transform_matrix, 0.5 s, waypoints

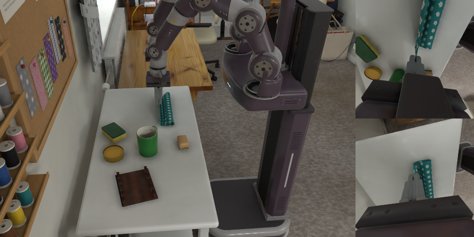R 435 -217 130, -1 0 -100, -100 0 1, 2. L 432 32 130, 2 0 -100, -100 1 -2, 2. Base. Camera 435 1219 833, -6 -83 -56, -100 7 -1
right matrix: -0.001 -1.000 -0.006 0.435 -1.000 0.001 -0.003 -0.217 0.003 0.006 -1.000 0.130; gripper: 0.002
left matrix: -0.008 -1.000 0.020 0.432 -1.000 0.008 -0.004 0.032 0.003 -0.020 -1.000 0.130; gripper: 0.002
base: 0.000 0.000 0.000

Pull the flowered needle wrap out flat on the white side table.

right matrix: -0.001 -1.000 -0.020 0.377 -1.000 0.001 -0.003 -0.217 0.003 0.020 -1.000 0.148; gripper: 0.005
left matrix: -0.009 -1.000 0.006 0.373 -1.000 0.009 0.001 0.032 -0.001 -0.006 -1.000 0.148; gripper: 0.005
